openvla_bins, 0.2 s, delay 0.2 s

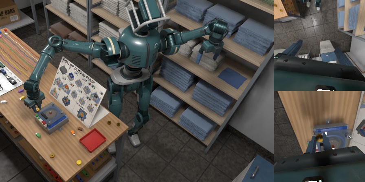R -613 113 1494, -13 68 72, 57 -55 61, 22. L 392 -177 1364, -13 68 72, 91 -22 36, 110. Base. Camera 2206, 12 -68 -72

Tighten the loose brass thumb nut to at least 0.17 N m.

128 128 128 128 128 128 86 128 128 128 128 128 128 255 128 128 128
